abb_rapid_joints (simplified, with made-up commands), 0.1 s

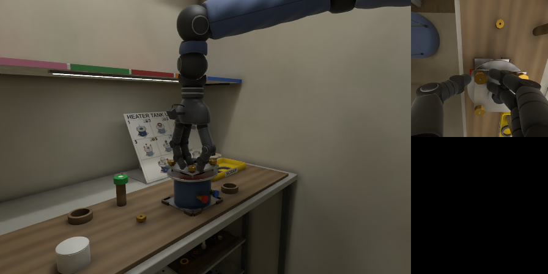R joints 106 28 -115 93 -72 13 155, 832 -154 157, 0 0 -100, 100 -4 0, 32, tips 0 -28 176, 15 27 178, -15 26 178. Torso joints 724. Base. Camera 369 310 344, 66 -73 -17, -74 -67 1
MoveAbsJ [106.2,28.3,-115.2,92.6,-72.2,13.1,155.4], v10, fine, tool0;
g_MoveTo 32.1;
Set_thumb [0.0,-28.1,176.3];
Set_index [15.2,26.5,177.7];
Set_middle [-15.2,26.4,178.1];
Set_torso [724.2];
Set_base [0.0,0.0,0.0];

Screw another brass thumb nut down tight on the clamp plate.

MoveAbsJ [107.5,27.8,-115.0,92.2,-72.9,14.6,149.9], v100, fine, tool0;
Set_thumb [0.0,-27.7,176.3];
Set_index [15.2,26.3,177.7];
Set_middle [-15.2,27.4,178.4];
